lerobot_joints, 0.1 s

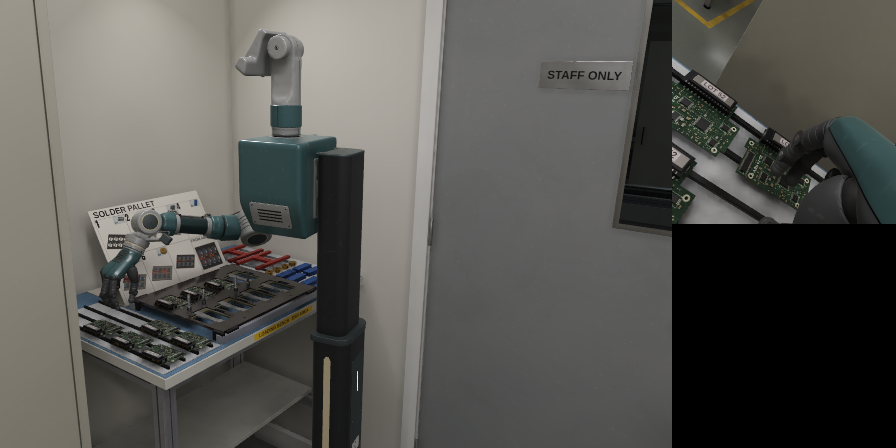R joints 42 15 -58 90 59 -68 -26, 482 123 68, 0 0 -100, 16 99 0, 35, tips 15 22 124, 24 72 126, 6 72 126, -10 40 66, -22 40 59. Torso joints 807. Base. Camera -602 1187 669, 39 -89 -26, -91 -41 2
{"j1.pos": 42.4, "j2.pos": 15.1, "j3.pos": -57.9, "j4.pos": 90.2, "j5.pos": 58.8, "j6.pos": -67.8, "j7.pos": -25.6, "grip.pos": 37, "thumb_x.pos": 15.1, "thumb_y.pos": 21.6, "thumb_z.pos": 124.2, "index_x.pos": 23.9, "index_y.pos": 71.6, "index_z.pos": 125.6, "middle_x.pos": 5.7, "middle_y.pos": 71.8, "middle_z.pos": 125.8, "ring_x.pos": -9.6, "ring_y.pos": 40.3, "ring_z.pos": 65.8, "little_x.pos": -21.6, "little_y.pos": 39.5, "little_z.pos": 59.2, "t1.pos": 807.4, "forward.pos": 0.0, "left.pos": 0.0, "turn_left.pos": 0.0}

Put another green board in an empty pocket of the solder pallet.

{"j1.pos": 44.9, "j2.pos": 7.5, "j3.pos": -59.3, "j4.pos": 81.6, "j5.pos": 56.8, "j6.pos": -66.1, "j7.pos": -25.8, "grip.pos": 37, "thumb_x.pos": 15.2, "thumb_y.pos": 21.2, "thumb_z.pos": 124.2, "index_x.pos": 23.9, "index_y.pos": 71.6, "index_z.pos": 125.6, "middle_x.pos": 5.7, "middle_y.pos": 71.9, "middle_z.pos": 125.8, "ring_x.pos": -9.7, "ring_y.pos": 40.4, "ring_z.pos": 65.5, "little_x.pos": -21.4, "little_y.pos": 39.5, "little_z.pos": 58.9, "t1.pos": 807.4, "forward.pos": 0.0, "left.pos": 0.0, "turn_left.pos": 0.0}
